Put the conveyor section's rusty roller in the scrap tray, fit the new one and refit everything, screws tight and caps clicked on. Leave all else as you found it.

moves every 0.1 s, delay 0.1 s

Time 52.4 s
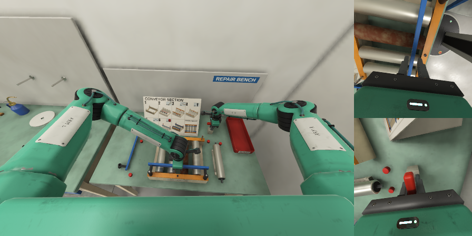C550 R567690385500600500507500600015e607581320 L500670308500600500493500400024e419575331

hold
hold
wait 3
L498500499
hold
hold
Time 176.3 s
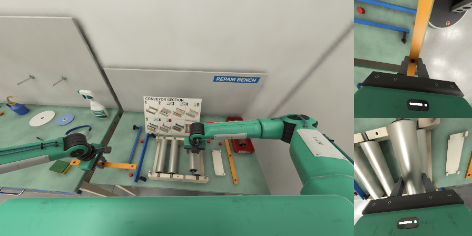C550 R521671327501600500600499493049e612592313 L402659304500600500493500400024e338561252

R480523500e477515505
R492522499e487513500
R499517499e494510498
R502509499e497504499
hold
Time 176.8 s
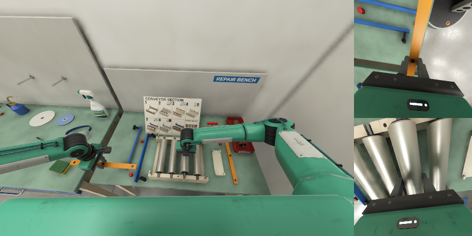C550 R513683328500600500600500492049e601600316 L402658304500600500493500400024e338561252

hold
hold
hold
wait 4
R501503498
R501509498
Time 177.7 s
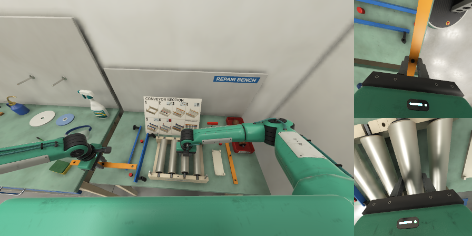C550 R513683328500600500600500493049e601600316 L402658304500600500493500400024e338561252

R501511498
R501509499
R501508499
R501506499
R501502499
